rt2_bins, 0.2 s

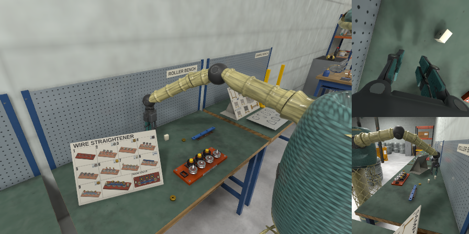R 974 -340 91, -1 0 -100, -99 16 1, 40. Base. Camera 290 603 808, 41 -79 -46, -88 -47 2

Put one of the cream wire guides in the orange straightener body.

0 148 129 120 127 128 111 164 128 128 128
